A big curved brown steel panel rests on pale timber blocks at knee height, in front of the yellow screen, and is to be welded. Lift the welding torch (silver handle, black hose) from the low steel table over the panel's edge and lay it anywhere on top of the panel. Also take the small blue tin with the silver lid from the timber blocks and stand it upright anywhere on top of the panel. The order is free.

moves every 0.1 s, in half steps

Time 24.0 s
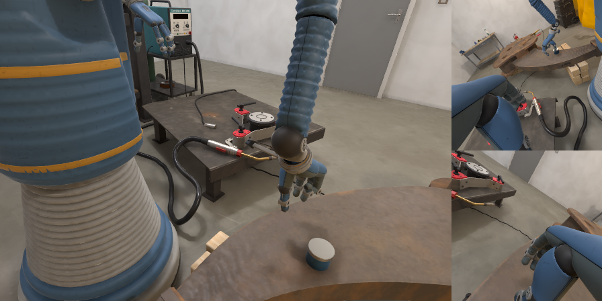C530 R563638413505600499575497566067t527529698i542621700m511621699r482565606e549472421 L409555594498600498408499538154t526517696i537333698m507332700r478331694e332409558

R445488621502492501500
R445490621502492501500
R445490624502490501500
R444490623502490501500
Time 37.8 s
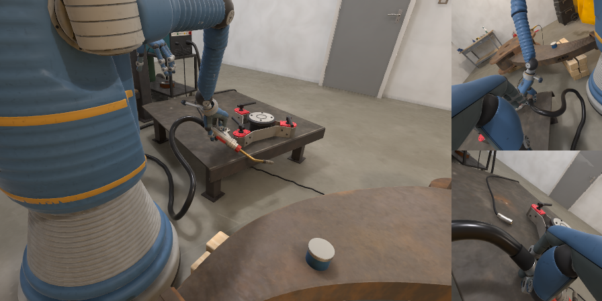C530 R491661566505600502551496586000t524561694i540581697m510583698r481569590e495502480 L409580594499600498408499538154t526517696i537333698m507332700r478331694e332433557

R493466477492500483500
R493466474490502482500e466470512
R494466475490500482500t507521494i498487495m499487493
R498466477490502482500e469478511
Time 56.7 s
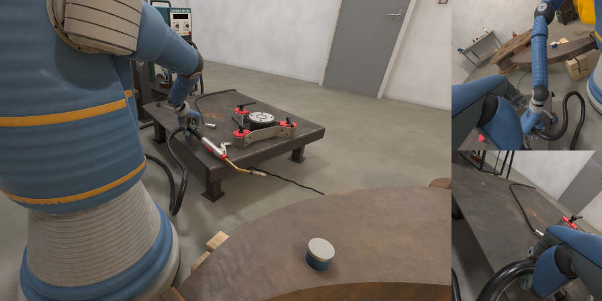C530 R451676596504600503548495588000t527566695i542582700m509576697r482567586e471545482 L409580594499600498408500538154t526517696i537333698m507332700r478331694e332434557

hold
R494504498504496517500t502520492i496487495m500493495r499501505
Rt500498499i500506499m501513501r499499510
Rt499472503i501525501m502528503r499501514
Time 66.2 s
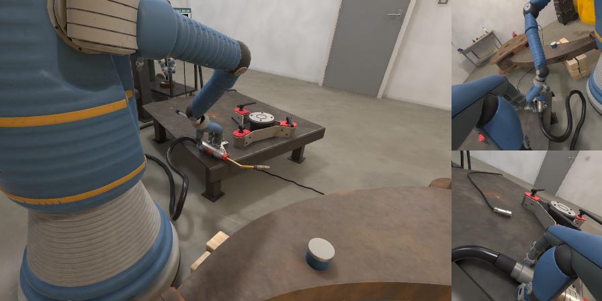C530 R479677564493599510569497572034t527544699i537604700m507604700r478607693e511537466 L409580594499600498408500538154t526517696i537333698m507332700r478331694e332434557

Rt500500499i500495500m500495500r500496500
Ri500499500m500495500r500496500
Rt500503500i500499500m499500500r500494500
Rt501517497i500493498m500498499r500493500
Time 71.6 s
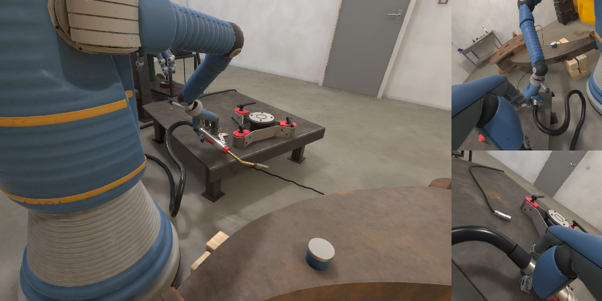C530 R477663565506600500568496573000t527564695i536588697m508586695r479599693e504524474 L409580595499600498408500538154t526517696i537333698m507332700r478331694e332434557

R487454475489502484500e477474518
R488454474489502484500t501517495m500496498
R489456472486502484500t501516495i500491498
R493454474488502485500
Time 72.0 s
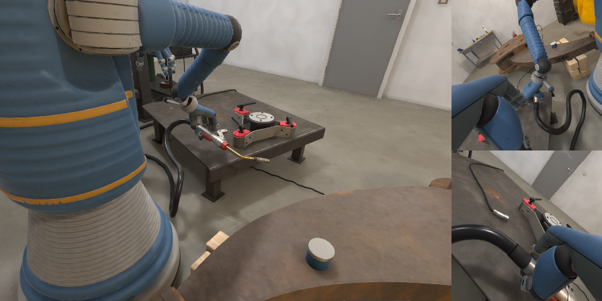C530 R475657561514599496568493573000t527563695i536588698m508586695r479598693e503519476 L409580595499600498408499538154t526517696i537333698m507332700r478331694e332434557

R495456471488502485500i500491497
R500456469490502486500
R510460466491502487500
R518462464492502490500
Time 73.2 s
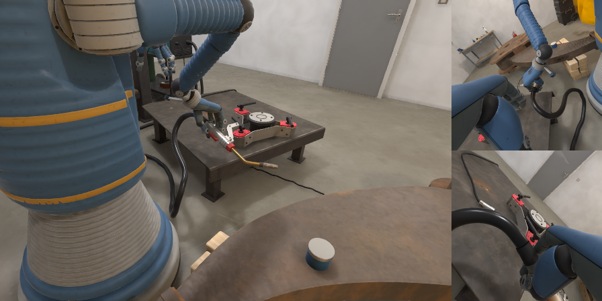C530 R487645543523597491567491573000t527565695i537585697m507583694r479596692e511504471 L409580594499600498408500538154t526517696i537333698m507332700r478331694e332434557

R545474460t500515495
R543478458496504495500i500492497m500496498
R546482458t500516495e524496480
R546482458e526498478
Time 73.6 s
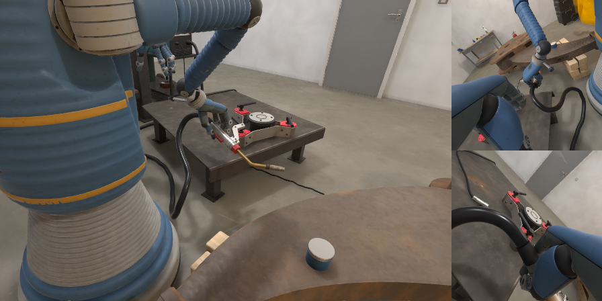C530 R494643536524597491568490573000t528565695i537585697m507583694r478595692e516500467 L409580594499600498408500538154t526517696i537333698m507332700r478331694e332434557

R547484459e532496473
R547486459e524490477
R547486459e525490476
R547486459i499492498e521490478
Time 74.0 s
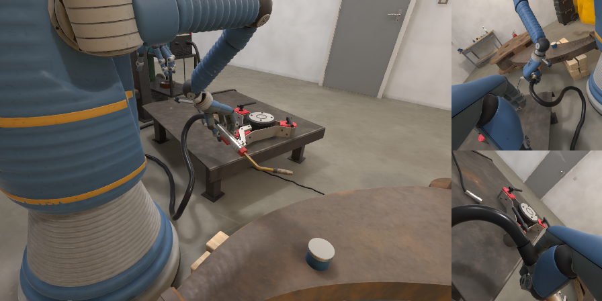C530 R502643529524597491568490573000t527566695i537585697m507583694r478595692e522499461 L409580594499600498408500538154t526517696i537333698m507332700r478331694e332434557

R546486458m501496498e522488476
R545486460e523490474
R545486460t500517494i500491497e519488477
R545484462e520488475
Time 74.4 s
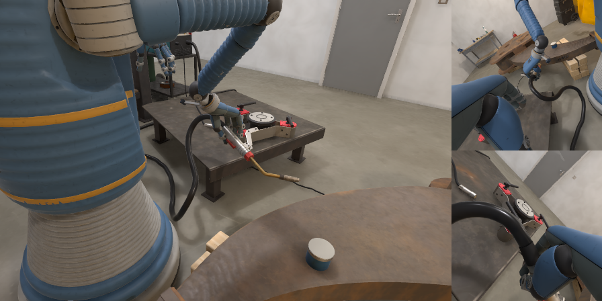C530 R510642523524597491568490573000t527565695i537585698m508582694r478595692e528497455 L409580594499600498408500538154t526517696i537333698m507332700r478331694e332434557

R545484462m500496498e517488477
R545486460e518488476
R545486460r501489495
R546486458t499518494
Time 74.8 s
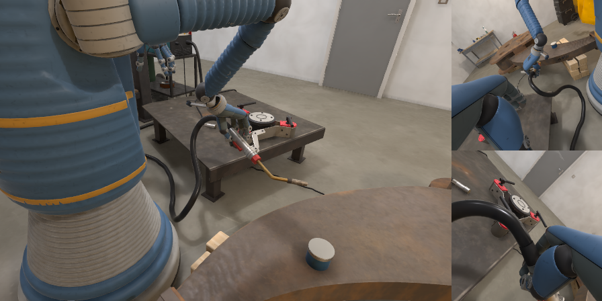C530 R517642517524597491568490573000t527565695i537585698m508582694r478595692e533495449 L409580594499600498408500538154t526517696i537333698m507332700r478331694e332434557

R546484458
R543484461
R538486467
R529486473
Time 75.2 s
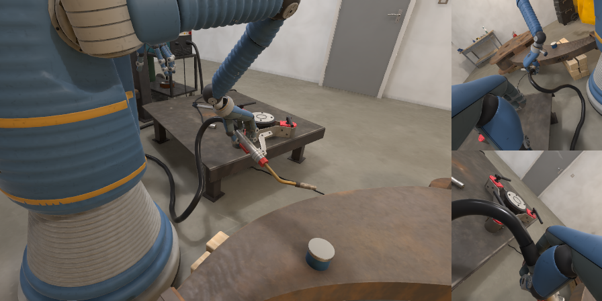C530 R524641510524597491568490573000t527565696i537585698m508582694r478595692e537492442 L409580594499600498408500538154t526517696i537333698m507332700r478331694e332434557

R517488485
R508488491495502497500
hold
Rm500495498
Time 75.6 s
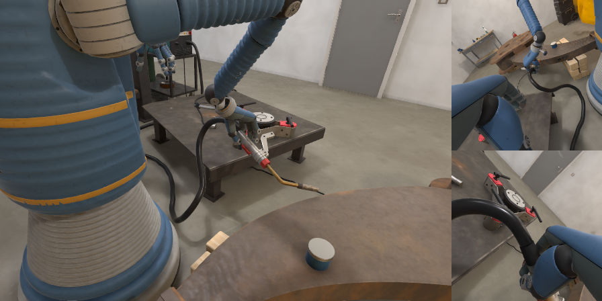C530 R526641509524597490568491573000t527565696i537585698m508582694r478595692e538491441 L409580595499600498408500538154t526517696i537333698m507332700r478331694e332434557

hold
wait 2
R507484493495502497500t499519494
R514480485
R525474476i499491497m501495497e512490477
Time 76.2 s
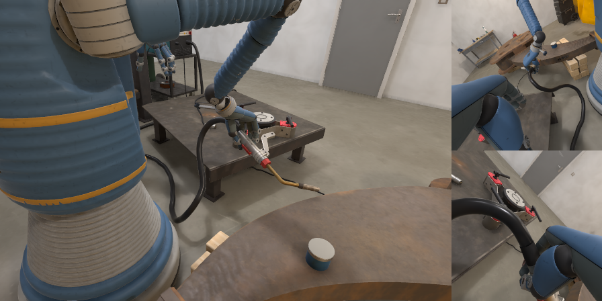C530 R527641508525596489568491572000t527565696i537585698m507581695r478595692e538491441 L409580595499600498408500538154t526517696i537333698m507332700r478331694e332434557

R532470468e522488462
R538468462t499520493e522484457
R539468461496502500500e517474461
R541466462e512472465
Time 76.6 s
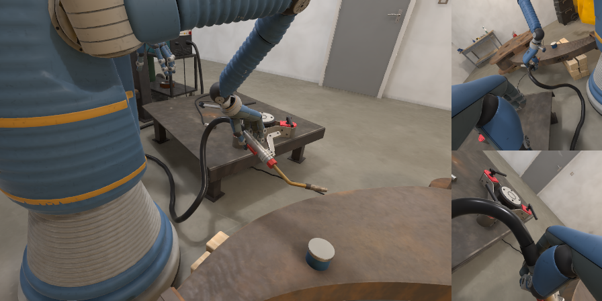C530 R532637503525596488568491572000t527565696i537585698m508581694r478595692e542488433 L409580594499600498408500538154t526517696i537333698m507332700r478331694e332434557

R540466464496504500500e512472465
R540468464e510472466
R541472462m500495497e510476466
R543476461e510480466
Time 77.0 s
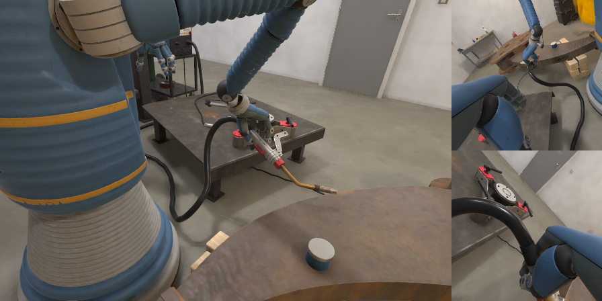C530 R539634497524596488569492572000t527565696i537585698m508581694r478595692e546485425 L409580594499600498408500538154t526517696i537333698m507332700r478331694e332434557

R545480460496504500500e510482466
R545482460e509484468
R543486458e509488468
R543486458498504499500e509490468
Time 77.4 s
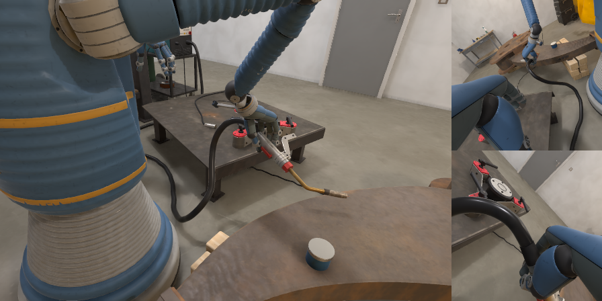C530 R546633490524596487570493571000t527565696i537585698m508581694r478595692e548483417 L409580594499600498408499538154t526517696i537333698m507332700r478331694e332434557

R543484461498504499500e508490469
R542486460e507492471
R545488460e507492467
R543488458496504500500e506492468
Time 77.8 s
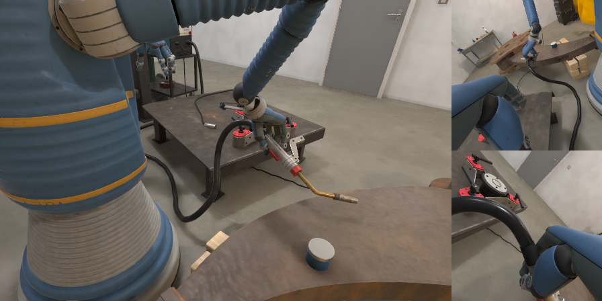C530 R554633483523596487570493571000t527565696i537585698m508581694r478595692e551482409 L409580594499600498408499538154t526517696i537333698m507332700r478331694e332434557

R545488460m500494497e505494470
R543486461t503528489i499486494m500500501r500500501e504492472
R543486461498504499500e503492473
R542488460m500499500e503492473
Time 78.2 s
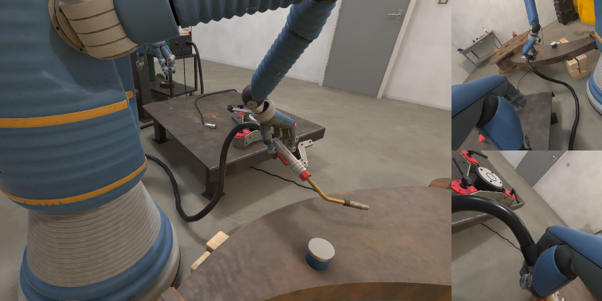C530 R561633477523596486571493570000t528566696i536585698m508583696r478598693e552481401 L409580594499600498408499538154t526517696i537333698m507332700r478331694e332434557

R543486458t502526489m500497498r501495498e502492471
R545486460t503526489m500496498r501494498e502492471
R545484460497504498500e501494477
R545486460i500485494e501492477
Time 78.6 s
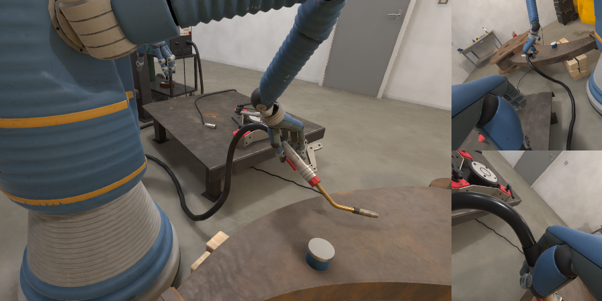C530 R569633470523596486572493569000t528567696i536585698m508584697r478599694e553481393 L409580594499600498408499538154t526517696i537333698m507332700r478331694e332434557

R543486458e499494478
R543486458e500492474
R542486460497502501500e499492476
R542486460497504501500e499492476
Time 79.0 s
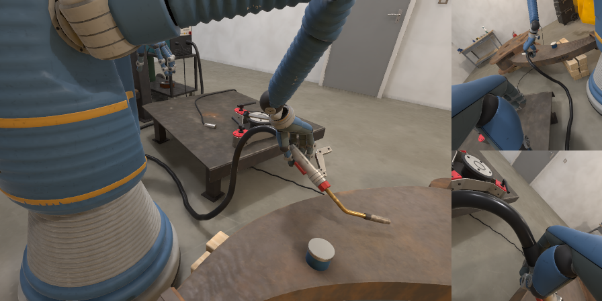C530 R576633463523596485573493568000t528567696i537585698m508584697r478599694e554480386 L409580594499600498408499538154t526517696i537333698m507332700r478331694e332434557

R543486458e498496480
R545484460498504499500e498496480
R543484461e498494480
R543484458e497494482
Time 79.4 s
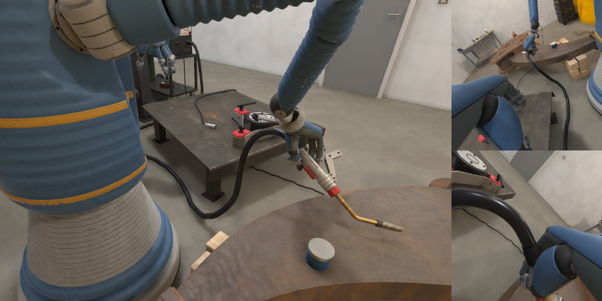C530 R583634457522596485574494567000t528567696i537585698m508584697r478599694e554480379 L409580594498600498408499538154t526517696i537333698m507332700r478331694e332434557

R542486460498502499500e497492486
R537484464e498496489
R527484472e498496496
R515484484497502501500e498496506
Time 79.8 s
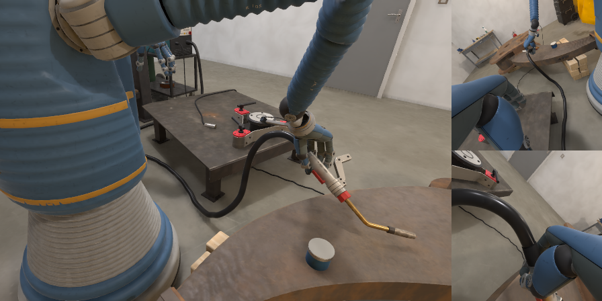C530 R589634451522596485574493567000t528567696i537585698m508584697r478599694e554480373 L409580594498600498408499538154t526517696i537333698m507332700r478331694e332434557

Re499494516
Re501494522
Re499494523
Re499494523
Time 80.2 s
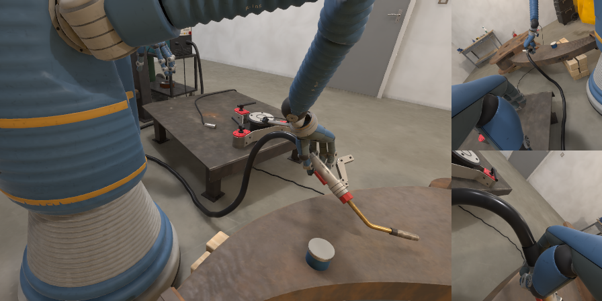C530 R590634450522596484574494566000t528567696i537585698m508584697r478599694e554480373 L409580594498600498408499538154t526517696i537333698m507332700r478331694e332434557

Re501494522
Re501494522
Re499494521
R501484498e499496521
R506486494e499496516
R512488489e499496509
R518490483e499498509
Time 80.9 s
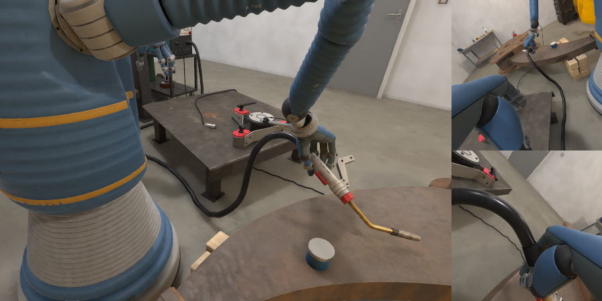C530 R591634449522596484574494566000t528567696i537585698m508584697r478599694e554480372 L409580594498600498408499538154t526517696i537333698m507332700r478331694e332434557

R520492480e500500504
R523492479e500500504
R524492477e500502500
R525492476497502501500e501502503
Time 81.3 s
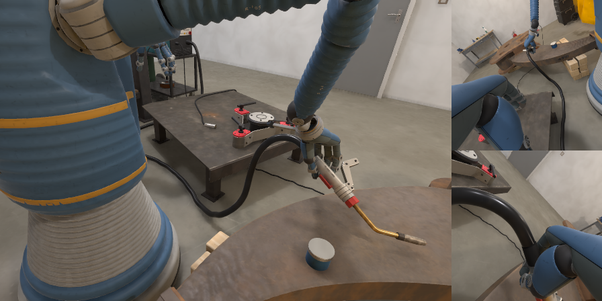C530 R595635446522596484574494567000t528567696i537585698m508584697r478599694e554481370 L409580594498600498408499538154t526517696i537333698m507332700r478331694e332434557

R525492476e501502503
R525492476e500500507
R524492477e500500507
R524492477e500500507
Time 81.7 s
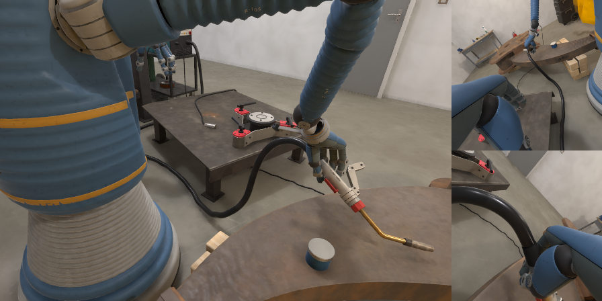C530 R599637442522596483575495566000t528567696i537585698m508584697r478599694e554482367 L409580594498600498408499538154t526517696i537333698m507332700r478331694e332434557

R526490478e501502503
R526490478e501504506
R525490476e501504506
R525492476e501500510
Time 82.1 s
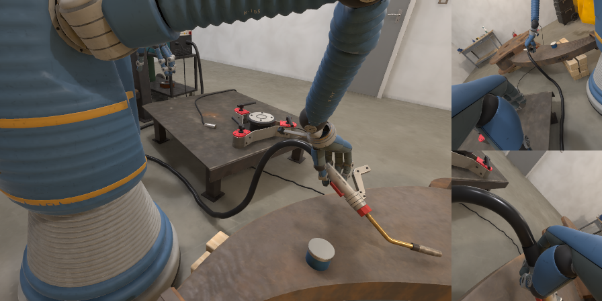C530 R603638438522596483575495566000t528567696i537585698m508584697r478599694e554484365 L409580594498600498408499538154t526517696i537333698m507332700r478331694e332434557

R525492476499502502500e502504508
R525492476e502504508
R527490477e502504508
R525490476e502504511
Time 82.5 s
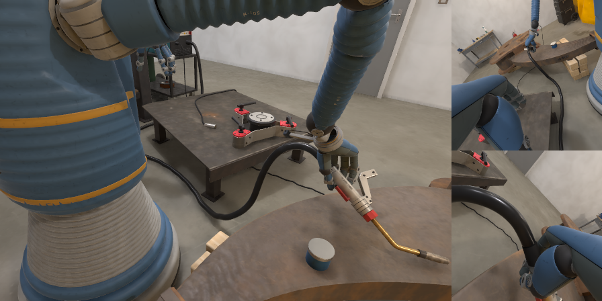C530 R607639434521596483575496566000t528567696i537585698m508584697r478599694e554485363 L409580594498600498408499538154t526517696i537333698m507332700r478331694e332434557

R525492476r500495498e502504511
R527492477498502499500e502504511
R523494479e502504511
R522494481e503506514
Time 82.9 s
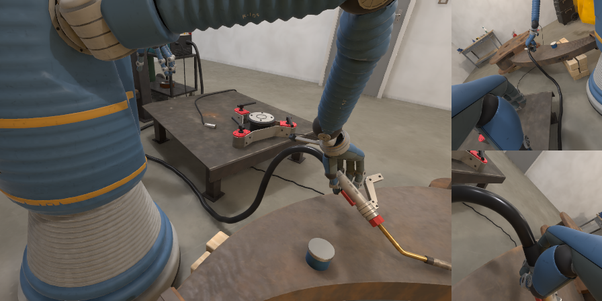C530 R611641430521596483576496565000t528567696i537585698m508584697r478598694e554486361 L409580594498600498408499538154t526517696i537333698m507332700r478331694e332434558

R517498485500502500500e505510515
R512502489501502503500e506518513
R507508493502502504500e506520516
R504512498502502504500e508528514
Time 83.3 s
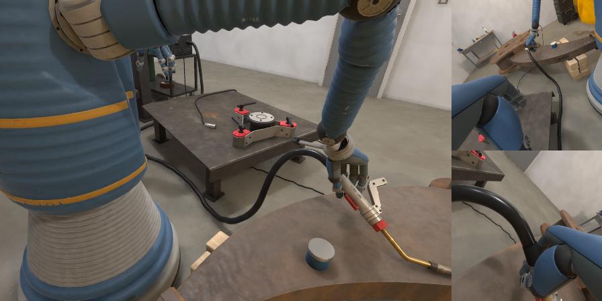C530 R614644428520597483576496565000t529567696i537585698m508584697r478598694e554489360 L409580594498600498408499538154t526517696i537333698m507332700r478331694e332434558

R500516500505504503500e508530514
R497518501505504503500e508532514
R496520502507504504500e507534511
R494520501506504506500e505526510
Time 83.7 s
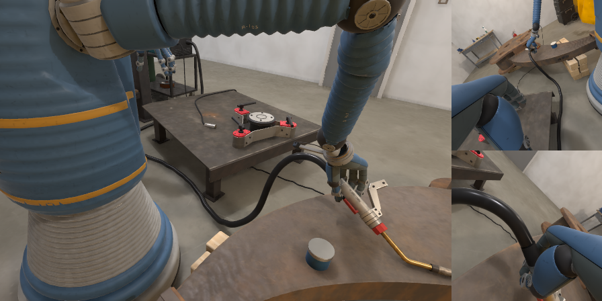C530 R614649429518597485577496563000t528567696i537585698m508582696r478598693e555493360 L409580594498600498408499538154t526517696i537333698m507332700r478331694e332434558

R494522501506504506500e504524509
R496522502507504507500m500499500e503526507
R494524501507504507500e504540505 Le511508505
R494524501508504505500m500499500e503534502
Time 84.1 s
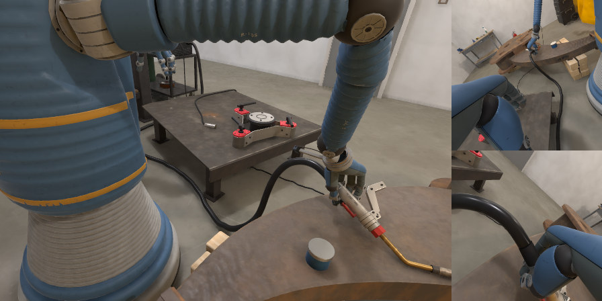C530 R613654429514598487579496561000t528568695i537585698m508581696r478596693e555498361 L409580594498600498408499538154t526517696i537333698m507332700r478331694e332435557

R494522501508504505500i499484494e502542501 Le512504507
R493524503508502505500e500534496
R493524500508502505500r500499500e500536493
R492520497r500499500e500532493
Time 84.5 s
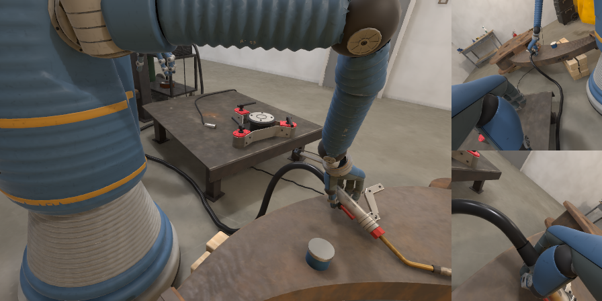C530 R613659431511599490580497560000t528568695i537586699m508581696r478594692e556502361 L409580594498600498408499538154t526517696i537333698m507332700r478331694e332434558

R493512496506502502500e499526490
Ri499482493m500498499r500499500e498518492
R494502494r500499500e499512494
Re499510497
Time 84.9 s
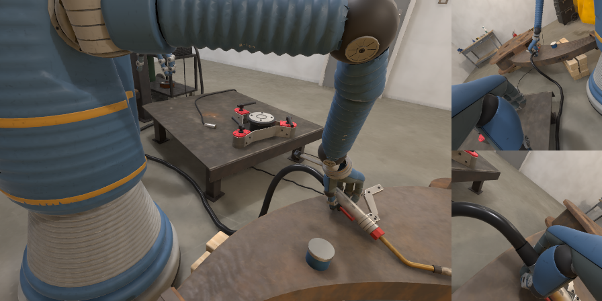C530 R613661431510599491581497559000t527568695i536586699m508581696r478593692e556505360 L409580594498600498408499538154t526517696i537333698m507332700r478331694e332434558

Ri500482493r500499500
Rr500499500
R494508494505498503500t503518493i500487495m500499500
Rt501506498i499495499
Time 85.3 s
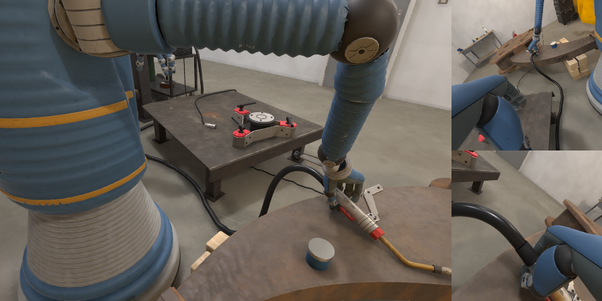C530 R612661431510599492581496559000t528568695i537586699m508581696r478592692e556505360 L409580594498600498408499538154t526517696i537333698m507332700r478331694e332434558

Rt500499500i499501500m500501500r500502500
Rt499498500i499502500m500502500r500503500
Rt500497500i500503500m500504500r500505500
Rt500496500i500503499m500505500r500505500
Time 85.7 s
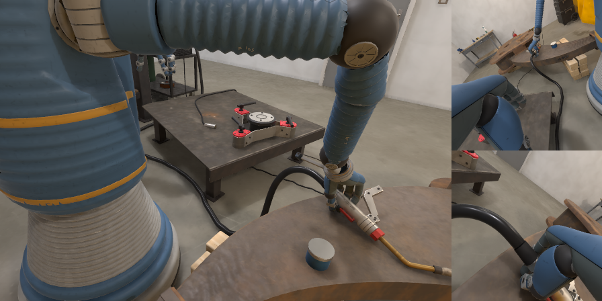C530 R613662431509599493581497559000t527566695i536591700m507583696r478595692e555506359 L409580594498600498408499538154t526517696i537333698m507332700r478331694e332434558

Rt499490502i500506500m500511502r500507501
Rt499490502i500506500m500511503r500503501
Rt499491502i501505500m500509503r500500501
Rt500495501m500505502
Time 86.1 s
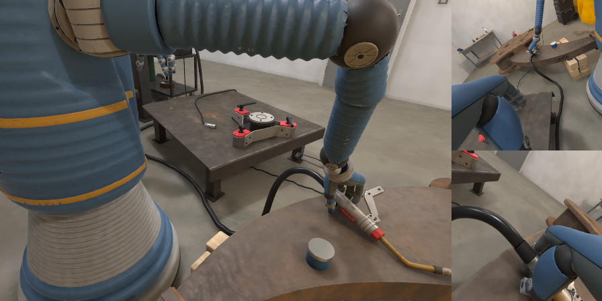C530 R613662430509599494581496559017t526555697i536601700m507595699r478600693e555506359 L409580594498600498408499538154t526517696i537333698m507332700r478331694e332434558

Rt500494501i501502500m500505501r500501500
Rt500493500i500504499m500507500r500505500
hold
hold
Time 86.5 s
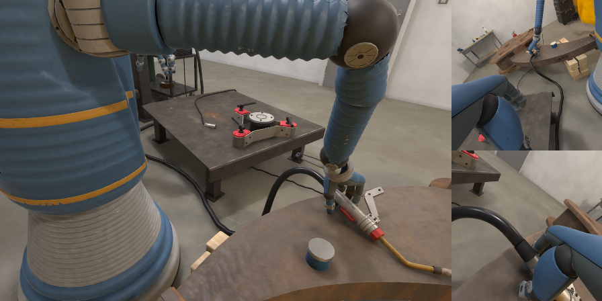C530 R613662431509599494581496559031t526548698i537607699m507602699r478604693e555507359 L409580594498600498408499538154t526517696i537333698m507332700r478331694e332434558

Rt500495500i500502500m500505500r499505500
Rt500494500i500502500m500505500r500505500
hold
Rr500501500
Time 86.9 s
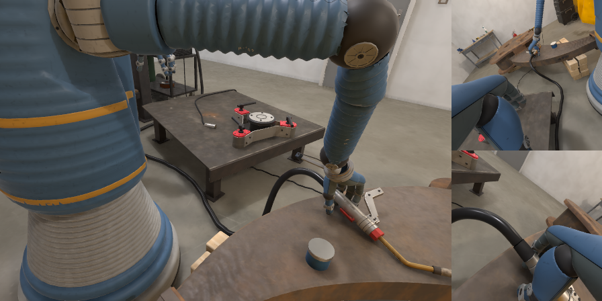C530 R613662431509599494581497559042t526542698i537612700m507607699r478609694e555506359 L409580594498600498408499538154t526517696i537333698m507332700r478331694e332434558

Rt501495500i500502499m500505500r500505500
Rt501491500i500507499m500509500r500509500
Ri500507500r500511500
Rr500506500
